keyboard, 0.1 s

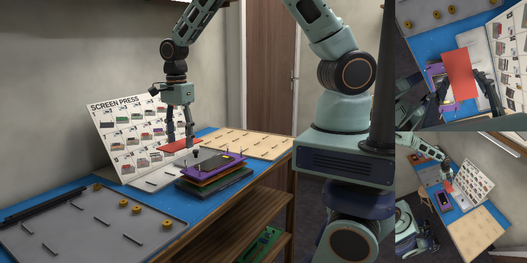R -72 281 892, -1 100 0, -75 0 66, 69. Base. Camera 430, -1 28 96, 100 5 0

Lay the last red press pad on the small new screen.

> d21 s3 e1 x10
